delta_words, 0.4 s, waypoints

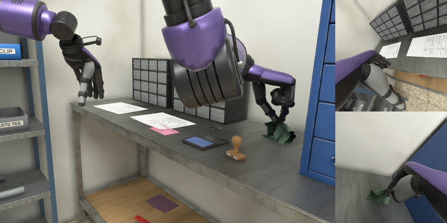R 434 232 966, 29 96 0, 96 -29 1, 0, tips 27 71 216, 29 95 218, 12 78 110, -18 75 98, -39 73 89. L -347 199 1160, 0 100 0, -11 0 -99, 168, tips 26 19 216, 37 -182 218, 7 -183 219, -22 -184 213, -49 -181 180. Camera 1207, 0 22 98, 100 -1 0

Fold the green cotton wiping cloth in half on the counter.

R right 1 up 2 tipleft 6 open 1t501517494i503485495m500500500r500501499l501499500 L right 0
